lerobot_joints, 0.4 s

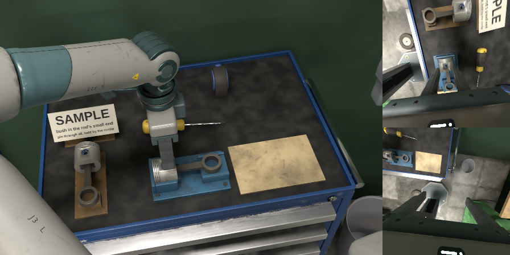R joints 123 38 -68 112 -47 115 -91, 402 -188 339, 0 0 -100, 0 -100 0, 128. L joints 134 36 -130 116 -62 68 152, 531 207 99, 0 0 -100, 100 1 0, 40. Torso joints 679. Camera -2 209 817, 64 -7 -77, -16 -99 -4
{"right_j1.pos": 122.7, "right_j2.pos": 38.1, "right_j3.pos": -68.1, "right_j4.pos": 111.6, "right_j5.pos": -46.7, "right_j6.pos": 114.9, "right_j7.pos": -91.2, "right_grip.pos": 100, "left_j1.pos": 134.4, "left_j2.pos": 36.4, "left_j3.pos": -130.3, "left_j4.pos": 115.5, "left_j5.pos": -61.8, "left_j6.pos": 67.7, "left_j7.pos": 151.6, "left_grip.pos": 31, "t1.pos": 679.5}

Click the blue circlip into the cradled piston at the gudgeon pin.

{"right_j1.pos": 122.7, "right_j2.pos": 38.1, "right_j3.pos": -68.1, "right_j4.pos": 111.5, "right_j5.pos": -46.7, "right_j6.pos": 115.0, "right_j7.pos": -91.2, "right_grip.pos": 100, "left_j1.pos": 142.0, "left_j2.pos": 38.0, "left_j3.pos": -126.1, "left_j4.pos": 115.4, "left_j5.pos": -54.2, "left_j6.pos": 75.9, "left_j7.pos": 150.4, "left_grip.pos": 31, "t1.pos": 679.4}
